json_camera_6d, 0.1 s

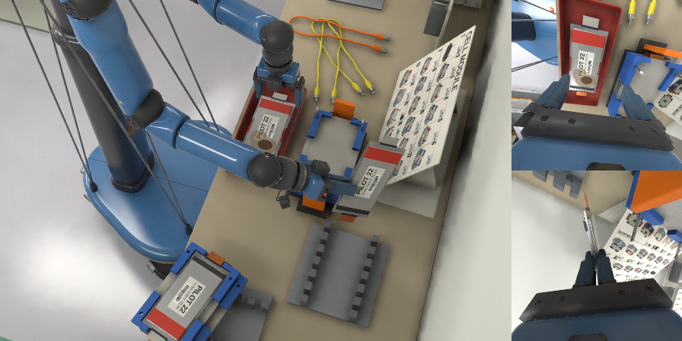R 221 40 1699, 90 18 39, -22 -57 79, 11. L 60 -189 1837, 5 52 85, 95 25 -20, 94. Base. Camera 1677, -2 -48 -87
{"right": {"position": [0.221, 0.040, 1.699], "rotation": [-0.368, 0.798, 0.478, -0.222, -0.574, 0.788], "gripper": 0.011}, "left": {"position": [0.060, -0.189, 1.837], "rotation": [0.316, -0.818, 0.481, 0.948, 0.245, -0.205], "gripper": 0.094}, "base": [0.000, 0.000, 0.000]}

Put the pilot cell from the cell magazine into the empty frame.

{"right": {"position": [0.206, 0.023, 1.710], "rotation": [-0.288, 0.942, 0.171, -0.229, -0.242, 0.943], "gripper": 0.000}, "left": {"position": [0.087, -0.194, 1.797], "rotation": [0.318, -0.810, 0.493, 0.943, 0.216, -0.253], "gripper": 0.094}, "base": [0.000, 0.000, 0.000]}
